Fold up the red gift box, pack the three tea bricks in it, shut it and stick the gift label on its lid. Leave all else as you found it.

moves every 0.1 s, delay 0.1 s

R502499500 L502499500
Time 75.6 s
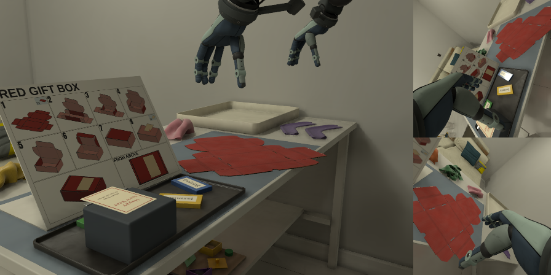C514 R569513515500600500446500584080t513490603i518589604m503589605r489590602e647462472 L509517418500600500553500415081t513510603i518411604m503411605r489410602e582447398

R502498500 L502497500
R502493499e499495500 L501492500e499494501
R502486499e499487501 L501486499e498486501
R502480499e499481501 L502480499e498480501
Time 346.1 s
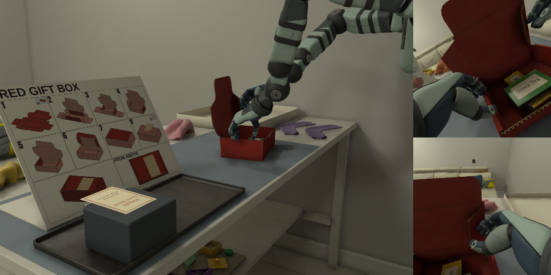C514 R535553580443566451439506579022t513522604i517557605m503557606r489557602e625479616 L532570535509593536595502470035t513484604i517437606m503438604r490436602e556466474

R483502496
R490502498i500502500 Lt495502500
R495501500
Lt495503500m497482504
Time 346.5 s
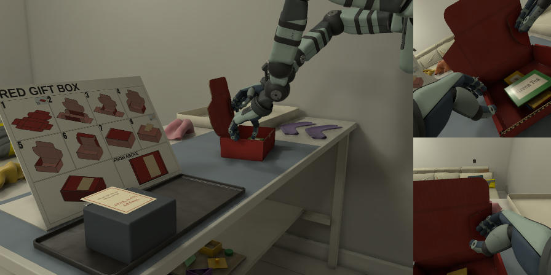C514 R529554579443566451439506579022t513522604i517556605m503556606r489557602e620480612 L532570535509593536595502470035t513484604i517437606m503438604r490436602e556466474

R498501500
Ri501503500
Rm501501499
Lm498482504
Rm501502500
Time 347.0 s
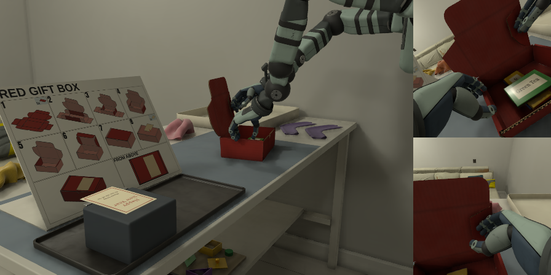C514 R529554579443566451439506579022t513522604i518556605m503556605r489557602e620480612 L532570535509593536595502470035t513484604i517437606m503438604r490436602e556466474

Lt495504500
R504500501500498500500i500502501
R513499502500495500500
R521500505500492500500
R523500509500491500500m499499500 Lt494504500
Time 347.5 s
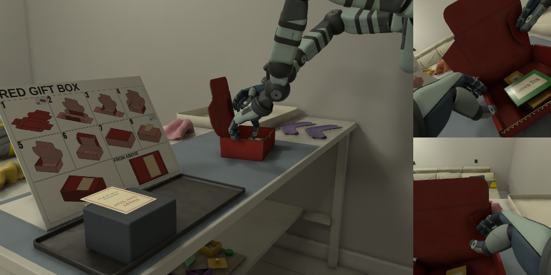C514 R530553579444566450437506578023t513522604i518557605m504558605r489557602e622479614 L532570535509593537596502470035t513485604i517437606m503438604r490436602e556466474

R518501513500489500500
R512501515500487500500
R507500517500486500500i499500500
R504500519500486499500i500499499 Lm498481505
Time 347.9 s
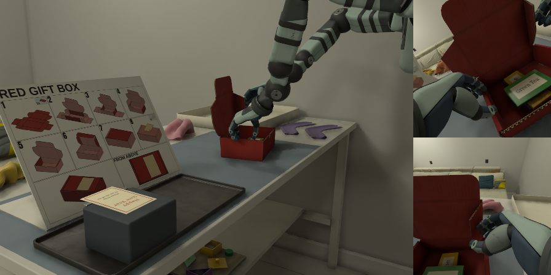C514 R540553584453566442425506566023t513522604i518558606m503557605r489557602e630477620 L532570535509593536596502471036t513485605i517437606m503437604r490436602e556466474

R503500516500489499500
Ri500499500 Lm498481504
hold
R499500499500500500500
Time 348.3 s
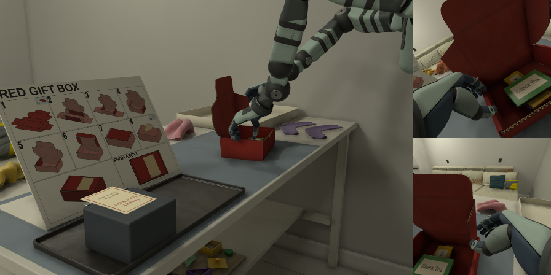C514 R542553589463567435416506554023t513522604i518557605m503557605r489557602e633477622 L532570535509593536596502471036t513486605i517437606m503438604r490436602e556466474

hold
Lt494502499
R503500502500498500500t500496500i500504500m500504500r500504500
R512499505500496500500t500493500i500507500m500507500r500507500
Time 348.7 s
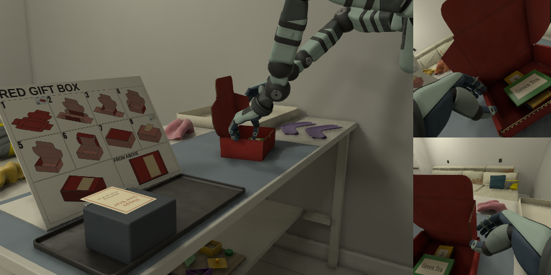C514 R542553589463567435416506554023t513522604i517557606m503557605r489557602e633477622 L532570535509593536596502471037t513486605i517437606m503436604r490436602e556466474

R520501506504493498500
R524504504511491495500 Lt496499500i500501500m500491502
R518507497518491493500 L504508498t499491499i500505499m500501500
R508511490523493492500e485481489 L502500500t500484497i500509498m501506499
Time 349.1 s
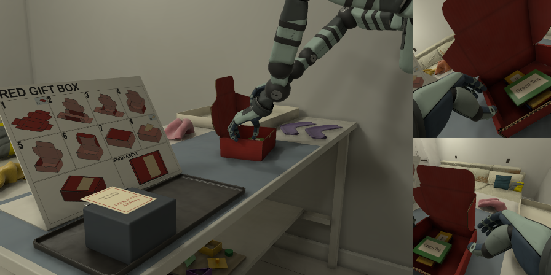C514 R551554592473575439411505545036t513515604i518564606m503564605r489564602e638473624 L533570535509593536596502471040t513485604i517437606m503429606r490436602e556466474

R501516484523495492500e473488482 L501490501t500482496i500509498m500509499
R499522480519496494500e469496479 L502481501t500489498i500504499
R500523481512497496500e472505481 L496474491503502499500t499512502i500492501m500503500
R500521485505499498500e480513487 L486471477507504499500t499516503
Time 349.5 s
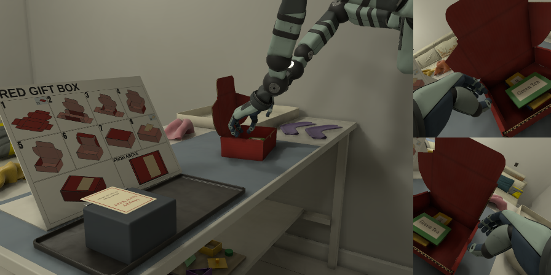C514 R552563586485592463408501539036t513515604i518564606m503564605r489564602e629468618 L532565535512593535595499469016t513469601i517446604m503437605r490436602e557462474

R499517491 L475471467511506498500
R499516494 L468475462513507498500
R499514497 L462479469514507496500m500499500
R500514498 L456482484516506491500
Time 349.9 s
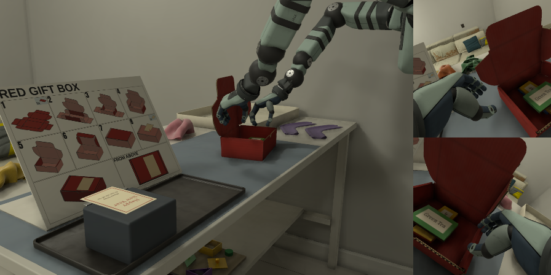C514 R551569583486593465408500539035t513515604i518564606m503562604r489564602e623473614 L521553522518586548592502462035t512485604i517437605m503437605r490436602e558458454

R502514498 L457490503516504487500
Rm500505504 L464501519513501486500
R504512498m500505504 L479509527509500489500
Rm500507505 L496513526
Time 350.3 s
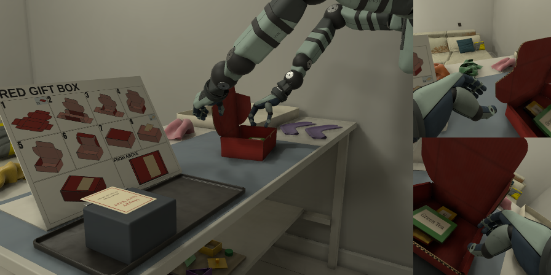C514 R550570583484593466408499540033t513515604i518564606m504558601r489564602e622474614 L505550525534569563590495457036t512485604i517437605m503436605r490436602e555470450

Rm500509506 L506510521t500497500i500503500m500503500r500503500
Rm499511507 L507504516t500496500i500502500m500501500
Rm499512508 L505501511t501483497i500509499m500504500
Rm499512508 Lt500499500i500501500m500502500
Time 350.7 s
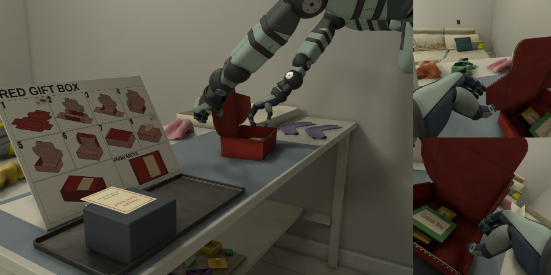C514 R550570583484593466408498539033t513515604i518564606m504558601r489564602e622474614 L507553533536567565590494457031t512482604i517439605m503437605r490439602e554477456

R505512497499499497500m499514508 Lt501492498i500505499m500503499
Rm499516508 L499500500t500507501i500497500m500501500
Rm499517508 Li500498501
Rm499518507
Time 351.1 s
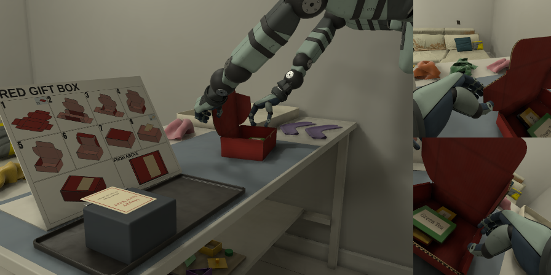C514 R550570583484593466408498539033t513515604i518564606m504558603r489564602e622474614 L507553534536567565590494457024t513477603i517442605m503440605r490439602e554477457

Rm498519506
Rm498520506 L498501501
hold
Rm498521506 L499501501
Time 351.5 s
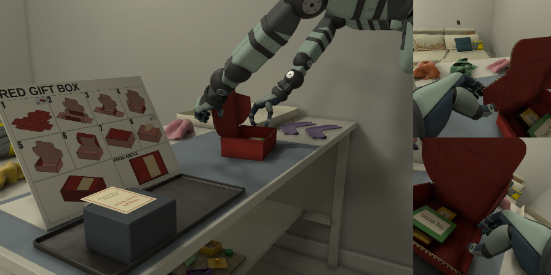C514 R550570583483593466408498540033t513515604i518564606m503558603r489564602e622474614 L507553534536567565590494457029t513481604i517440606m503440605r490439602e554477458

Rm499522506
Rm499523505
L499501501500500499500t500499500i500503499m500501500r500502500
Rm499524505 L500501504500502499500t500496500i500506499m500504500r500505500
L501501507500504499500i500506500r500505500
Rm498524505 Lt500496500m500504500r500505500
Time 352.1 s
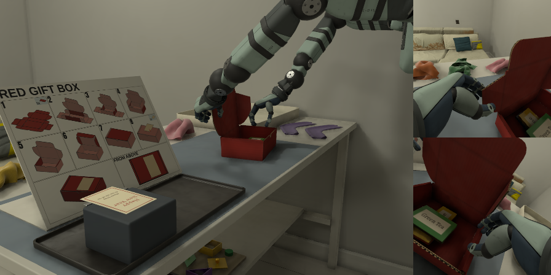C514 R550570583484593466408498539034t513515604i518564606m504560603r489564602e622474614 L507553535537567564589493455024t513479604i517444605m503442605r490442602e554478458

Lt500497500i500504500m500504500r500505500
Rm498525505 L499501500500500499500t500497500i500505500m500504500r500505500
Lt500497500i500505500m500504500r500505500
Rm499526505 Lt500497500i500505500m500504500r500505500
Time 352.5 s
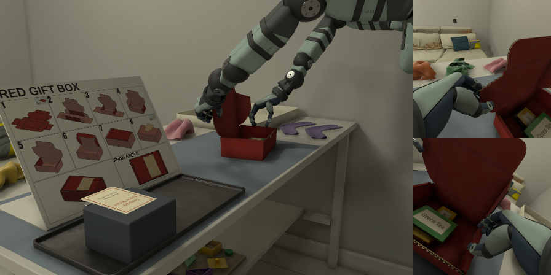C514 R550570583484593466408498539034t513515604i518564606m503560603r489564602e622474614 L508554536539566564588492454015t513476604i517449605m503447605r490448602e554478460

Lt500497500i500506500m500504500r500505500
Rm499526504 Lt500496500i500506500m500504500r500506500
Li500505499m500504500r500506500
Rm498527504 Lt499496500i500504499m500504500
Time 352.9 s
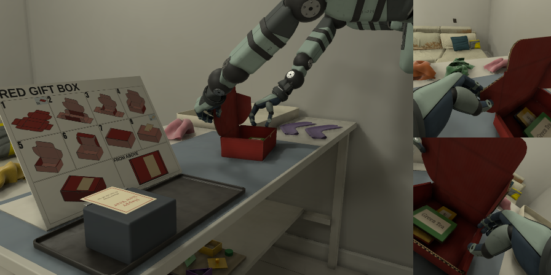C514 R551570583484593466408498539035t513515604i518564606m504560603r489564602e622474614 L508553536539566564588492454006t513472604i517455606m503452605r490455603e554479460

Lt499496500i500501499m500505500
Lt499500500m500503500
Lt502487495i499509496m500502498r500503500
Lt504473487i498517492m501505496
Lt506465478i498523487m501508494
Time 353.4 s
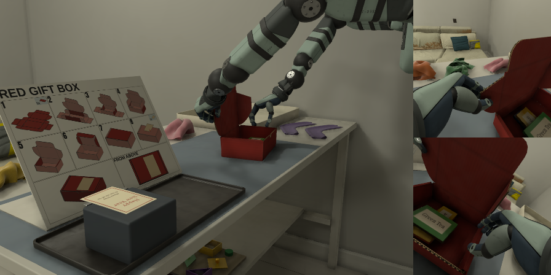C514 R551570583484593466408498539035t513515604i518564606m503561603r489564602e622474614 L508553536539566564588492454000t513469604i517457605m503457605r490458603e554479460

L500501500500496500500t505467480r502507496
L503500499500491500500t505467480i497523487m500508496r502509495
L508500498500484500500r501508496
L512500498500478500500r501506497
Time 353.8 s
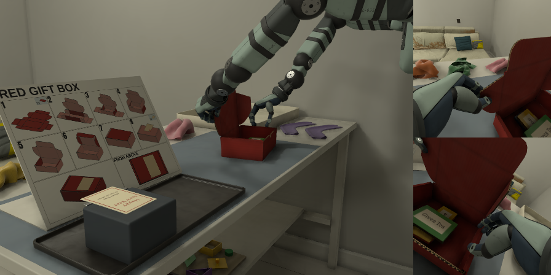C514 R551570583484593466408498539035t513515604i518564606m503561603r489564602e622474614 L508554536535567566591492460000t514467603i518457605m504458603r490459602e554477459

L516500499500474499500t505467479r501506497e502485491
Rm499526505 L519500501500473499500e502488495
L520500505499476499500
L519500508499481499500t503474487i498518491m501505498r502505498
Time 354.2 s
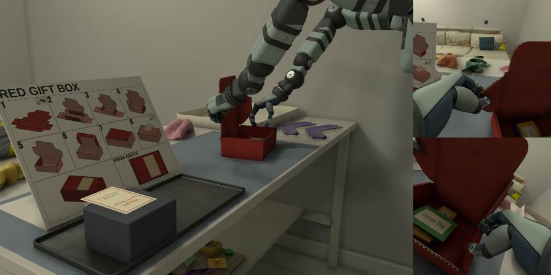C514 R551570583484593466408498539035t513515604i517564606m503561603r489564602e622474614 L513553535509566574600492495000t514467603i518457605m503458603r489460602e555470455

L518500509500488499500t501491496i499507497m500502499r501501500
L518501509501495499500t499500500i500501500m499500500r500498500
L519501513t499501500i500501500m499500500
L519502519500501499500i500501499m500500499r499498500
